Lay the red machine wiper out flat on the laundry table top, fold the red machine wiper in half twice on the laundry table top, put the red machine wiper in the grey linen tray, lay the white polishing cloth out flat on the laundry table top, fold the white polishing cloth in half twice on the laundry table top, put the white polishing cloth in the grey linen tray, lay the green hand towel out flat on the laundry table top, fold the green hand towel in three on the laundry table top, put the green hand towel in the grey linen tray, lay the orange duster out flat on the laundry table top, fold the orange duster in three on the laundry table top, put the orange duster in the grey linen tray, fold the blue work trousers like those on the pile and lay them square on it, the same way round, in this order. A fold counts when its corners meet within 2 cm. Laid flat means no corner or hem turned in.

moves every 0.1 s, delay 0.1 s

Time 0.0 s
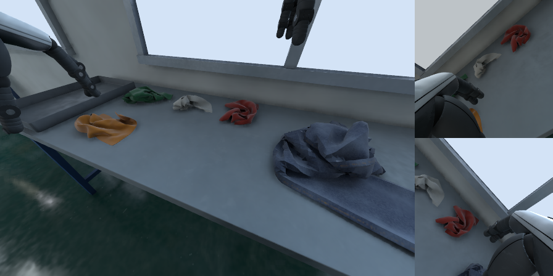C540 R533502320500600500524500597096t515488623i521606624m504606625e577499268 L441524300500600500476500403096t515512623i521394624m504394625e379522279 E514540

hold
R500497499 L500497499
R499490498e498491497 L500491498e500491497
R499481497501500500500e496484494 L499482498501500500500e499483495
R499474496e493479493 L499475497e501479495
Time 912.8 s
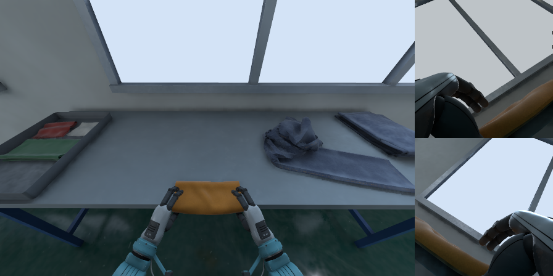C540 R526621307465550580490414549058t516511625i521583626m504586625e571607192 L474621307535550580489586451060t515490625i521417625m504414625e430607192 E500540

R500492497t500505499i500493499m500493500 L500491497t500495499i500507500m500507500
R500492497t500509500i500495500m500493500 L500492498t500490500i500505500m500510500
R500494497t500511500i500493500m500493500 L500494498t500489500i500507500m500507500
Rt500511500i500490500m500491500 L499497498t500489500m500509500
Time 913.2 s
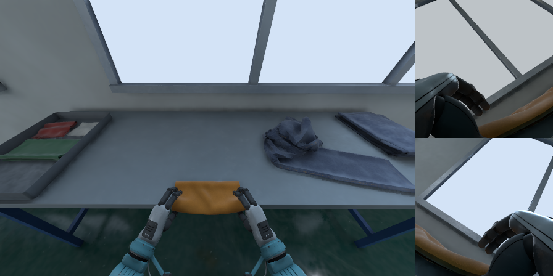C540 R526617306465550580490414549044t515518625i521577625m504576625e572606190 L474617306535550580489586451043t515483625i521424626m504425625e429606190 E500540

R501501498t500503500i500496500m500498500 L499500498t500490500i500507500
R501502498t501511497i500491498m500494498 L499502499t500494500i500506500m500505500
R500503498t500502500i500497500m500496500 L499503499t500495500i500507500m500506500
R500503499t499507500i500493500m500490500 L500504498t500496500i500506500
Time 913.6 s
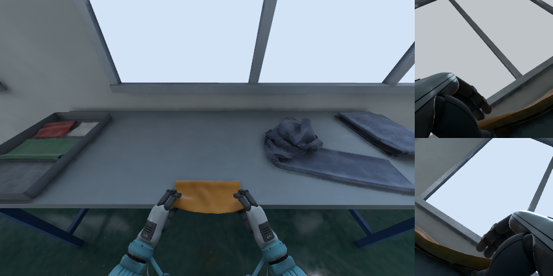C540 R526617305465550580490414549029t516526624i521569625m504571625e572606189 L473617305535550580489586451026t516472625i521431626m504432625e428606190 E500540

R500503499t499500501i500499501m500497501 L500504498t500495500i500506500m500505500
R501503499t500503500i500497500m500495500 L499503498t499495500i500506500m500505500
R501503499t500503500i500496500m500495500 L499503498t499495500i500506500m500505500
Lt500495500i500506500m500505500
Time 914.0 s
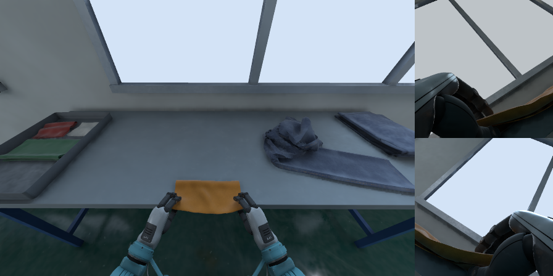C540 R526619304465550580490414549019t515530624i521564625m504564625e572605189 L473619305535550580489586451014t516467625i521439626m504438625e429606189 E500540

Rt500504500i500496500m500495500 Lt500494500i500506500m500505500
Rt500504500i500496500m500495500 Lt500494500i500506500m500505500
Rt500504500i500496500m500495500 Lt500494499i500507499m500505500
Rt500504500i500496500m500495500 Lt500492499i500508498m500506500
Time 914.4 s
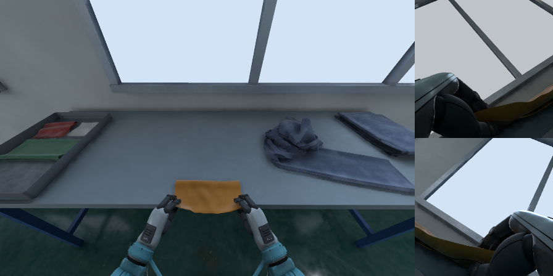C540 R526619304465550580490414549007t515535624i521558625m504556625e572605189 L473619304535550580489586451002t515462625i521445627m504445626e429605189 E500540

R500499500t500504500i500496500m500495500 L500499501t500495499m500506499
R500492504496500499500t500504500i500496500m500495500 L500492505496500501500t500496499i500503499m500507499
R500485509493500498500t500505500i500495500m500494499 L500485510493500501500t501487496i499509497m500505498
R500482512491500498500t500506500i500495500m500494499 L500482512491500502500t502475491i498516494m501507496
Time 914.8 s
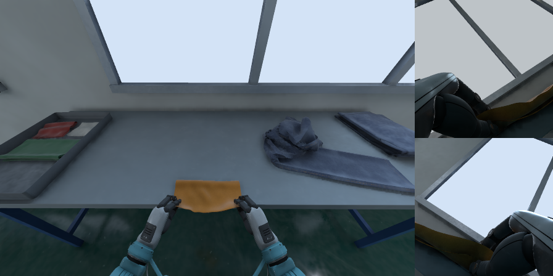C540 R526618305466551579489415551001t515537625i521554626m504552626e572605189 L473618305534552579489585449000t515463626i522447626m504448627e428606189 E500540

R500482512491500498500t500502499i500493499 L500482512491500502500t503466484i497522490m501510493
R500482511491500498500t500511497m501495498 L500481511491500502500t503465484i496522490e485506522
R500483510491500499500t501523492i498487495m501491496 L500482511491500502500t503464484m501512494
R500489506494500499500t503533486i497482491m502488493 L500489507494500501500
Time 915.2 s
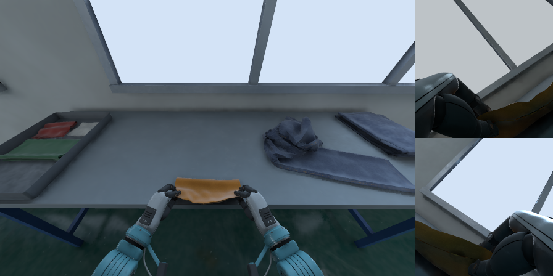C540 R527610310468564570486424563000t516536626i522551626m504550627e575609197 L473610310533564570486576437000t515463626i522449626m502449626e421609199 E500540

R500495502t503535484i498480490 Lm503511494
R500499500m503488493
hold
Lm501512493
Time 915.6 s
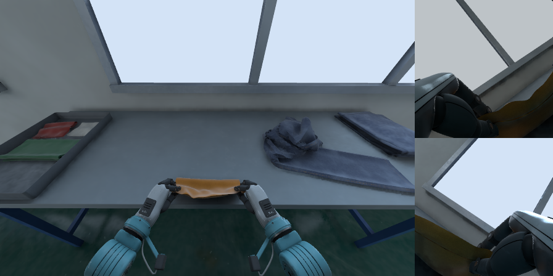C540 R526608311468566568486426566000t516539625i521552626m504547626e575609199 L473608311532566568486574434000t515463626i522449626m504449626e420609201 E500540

Ri498479490
hold
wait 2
R500488509496500499500 L500488508496500501500
R500476518493500499500 L499475517493500502500
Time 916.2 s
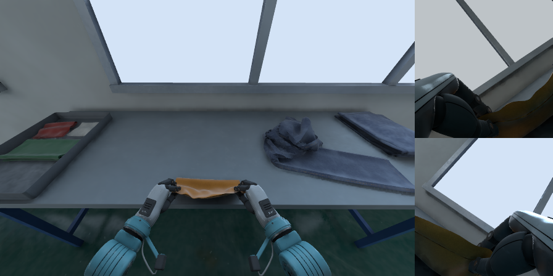C540 R526608311468566568486426566000t517538625i522552626m505548626e575609199 L473609311532566568486574434000t515463626i522449626m505449626e420609201 E500540

R501471522491500498500 L499470521491500502500
R501471521490500498500 L500470521490500502500i496522490m500512494
R501470520490500498500 L501470521491500502500
R501470520491500498500e501501564 L500470521491500502500
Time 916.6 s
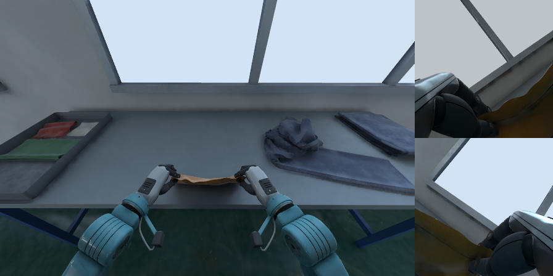C540 R527596320470576558484436575000t517538625i522552626m505548626e574615224 L473596320530576558484564425000t515463626i522450626m505449626e418613227 E500540

R501471519491501498500e505494567 L500471519490499502500
R500472519490502498500e500488566 L500471518490498502500
R499472518490502497500e501481565 L500472518491498503500
R499472518491501497500e500477562 L499471518491498503500
